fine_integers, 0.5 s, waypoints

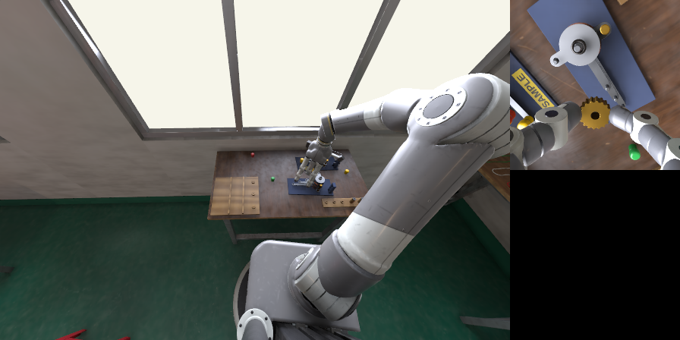R 554 -70 910, 0 0 -100, -86 52 1, 26, tips 0 -25 175, 30 96 176, 0 24 177, -30 103 173. Base. Camera 13 164 1596, 59 6 -81, 10 -100 0
55389,-7023,91009,15436,-27340,-103,2561,0,-2517,17525,3034,9574,17592,0,2374,17713,-3034,10342,17314,0,0,0

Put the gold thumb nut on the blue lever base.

54402,-11912,89910,16078,-26918,-81,1076,0,-1202,17087,3034,9564,17600,0,387,16985,-3034,10820,16965,16,-2,-4
